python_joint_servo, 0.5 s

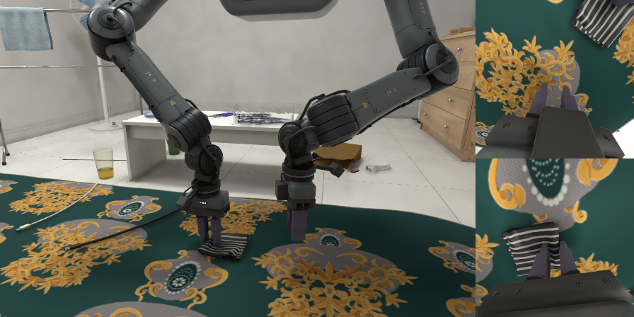R joints 53 19 -120 79 -40 -25 -31, 311 -106 162, 0 4 -100, -3 -100 -4, 22. L joints 20 22 -55 85 -69 -59 49, 330 101 226, 0 0 -100, -94 -34 0, 30. Torso joints 10. Base. Camera 977 156 584, -92 -26 -29, -27 96 -1
right.servo_j([0.930, 0.333, -2.094, 1.381, -0.691, -0.441, -0.546])
right.gripper.move(0.022)
left.servo_j([0.343, 0.388, -0.966, 1.476, -1.202, -1.030, 0.853])
left.gripper.move(0.030)
torso.move(0.010)
base.move(0.000, 0.000, 0.000)

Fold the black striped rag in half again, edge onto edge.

right.servo_j([0.920, 0.310, -2.090, 1.356, -0.694, -0.440, -0.544])
left.servo_j([0.342, 0.393, -0.965, 1.479, -1.204, -1.029, 0.853])
